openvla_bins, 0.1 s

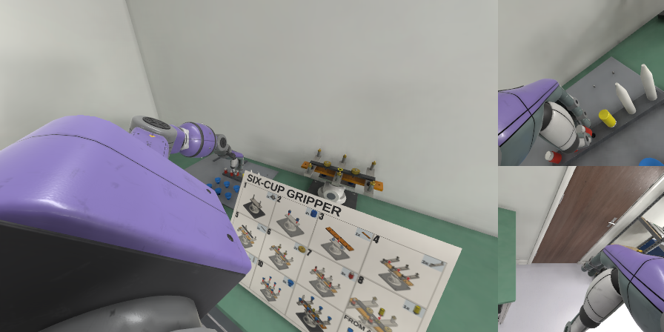R 461 217 -274, 0 85 52, 96 -15 25, 96, tips 15 -12 123, 21 106 124, 4 106 125, -13 107 122. L -58 27 829, 1 84 54, -57 45 -69, 8, tips 15 -34 124, 24 -56 126, 6 -58 125, -10 -40 64. Base. Head 63 32. Camera 517, 0 -85 -52

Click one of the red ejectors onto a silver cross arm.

128 128 128 128 128 128 255 128 128 128 128 128 128 128 128 128 128 128 128 128 124 126 128 128 128 0 128 128 128 128 129 127 128 128 128 128 128 127 128 128 128 128 128
